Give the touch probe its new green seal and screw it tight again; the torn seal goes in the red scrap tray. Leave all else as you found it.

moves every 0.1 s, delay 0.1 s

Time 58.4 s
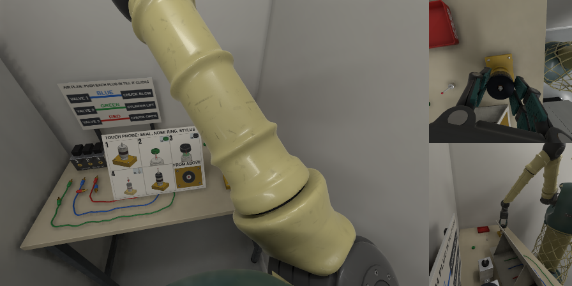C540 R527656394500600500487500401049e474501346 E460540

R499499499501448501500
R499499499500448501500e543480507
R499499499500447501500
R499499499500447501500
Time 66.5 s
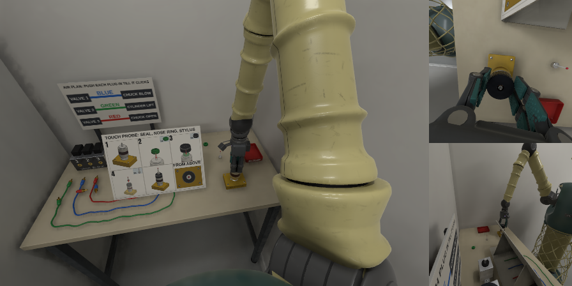C540 R526655394500600500492500600048e532483354 E460540

hold
R500500500500499500500
hold
R500500500500501500514
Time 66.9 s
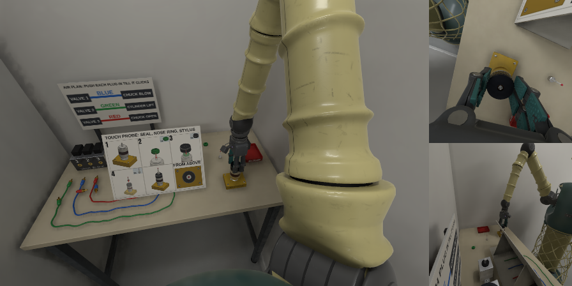C540 R527655394500600500474500596048e537484355 E460540

R500500500500502500500
R500500500500506500500
R500499499500523500500
R500499499500542500500
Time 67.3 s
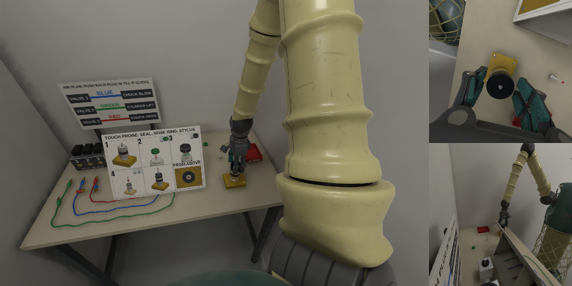C540 R526655394500600500482500598062e536484355 E460540

R499499499500550500500
R499500499499552500500
R500500500499552500500e471501497
R500500500500552500500
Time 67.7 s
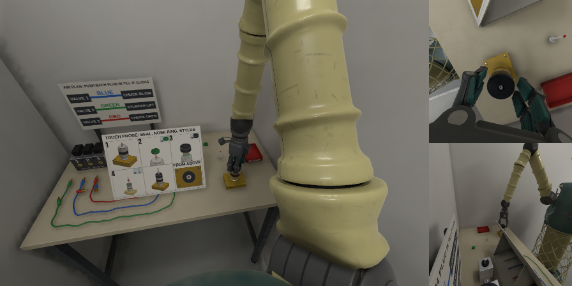C540 R527655394500600500554500584062e528483354 E460540

R499499500500552500500
R500499499499551500500
R500500499499551500500
R499500500500551500500
